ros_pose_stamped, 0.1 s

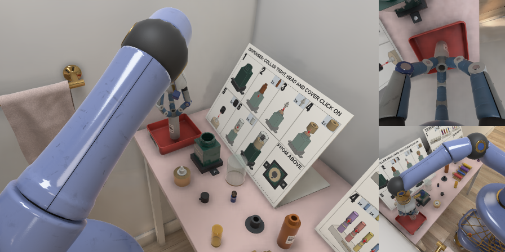R 409 471 123, 0 0 -100, -78 63 0, 16, tips 0 -16 146, 14 8 146, -14 7 146. Base. Camera 223 -201 641, 26 72 -64, 94 -34 -1
pose: {position: {x: 0.4087, y: 0.4709, z: 0.1227}, orientation: {x: 0.433, y: -0.902, z: 0.000, w: 0.000}}
gripper: {position: 0.0158}
thumb: {thumb_x: 0.0000, thumb_y: -0.0161, thumb_z: 0.1456}
index: {index_x: 0.0138, index_y: 0.0080, index_z: 0.1456}
middle: {middle_x: -0.0139, middle_y: 0.0074, middle_z: 0.1458}
base: {forward: 0.0000, left: 0.0000, turn_left: 0.000}

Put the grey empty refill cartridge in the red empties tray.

pose: {position: {x: 0.4088, y: 0.4711, z: 0.1114}, orientation: {x: 0.433, y: -0.901, z: 0.000, w: -0.001}}
gripper: {position: 0.0010}
thumb: {thumb_x: 0.0000, thumb_y: -0.0073, thumb_z: 0.1412}
index: {index_x: 0.0034, index_y: 0.0017, index_z: 0.1401}
middle: {middle_x: -0.0046, middle_y: 0.0009, middle_z: 0.1408}
base: {forward: 0.0001, left: 0.0001, turn_left: 0.000}
